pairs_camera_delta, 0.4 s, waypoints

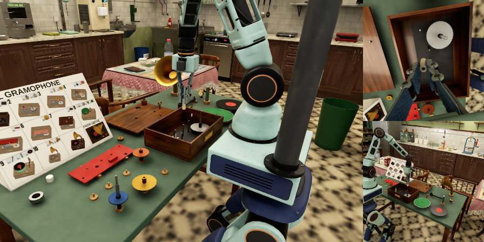R 12 -97 1047, -3 91 41, 90 20 -38, 14. Base. Camera 530, 3 -91 -42

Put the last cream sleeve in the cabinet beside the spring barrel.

position x=+38 y=-3 z=+62 rotation rx=+0.7 ry=-0.8 rz=-0.6 grip=-14 | base forward=+0 left=+0 turn_left=+0.0
